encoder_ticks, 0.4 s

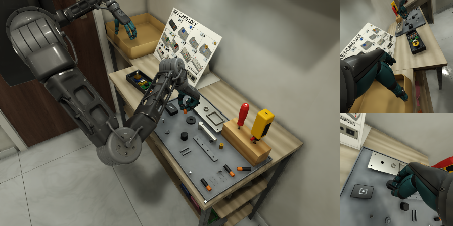R joints 12 45 -27 115 25 -88 56, 467 -290 91, -22 5 -98, 91 -36 -22, 9, tips 15 34 124, 24 57 125, 6 58 125, -11 43 56. L joints 8 42 2 103 74 -87 -53, 473 336 153, 0 -1 -100, -42 91 -1, 96, tips 15 12 123, 21 -106 124, 4 -106 125, -13 -107 122. Torso joints 419. Base. Camera 33 -870 783, 37 60 -71, 85 -53 -1
2182,2562,1741,3358,2331,1046,2689,9,15,34,124,24,57,125,6,58,125,-11,43,56,2134,2521,2067,3223,2894,1064,1447,96,15,12,123,21,-106,124,4,-106,125,-13,-107,122,419,0,0,2048

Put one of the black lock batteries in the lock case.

2260,2452,1626,3345,2316,979,2638,0,16,44,121,23,52,124,6,54,124,-11,43,56,2135,2521,2068,3224,2895,1063,1447,96,15,12,123,21,-106,124,4,-106,125,-13,-107,122,419,0,0,2048
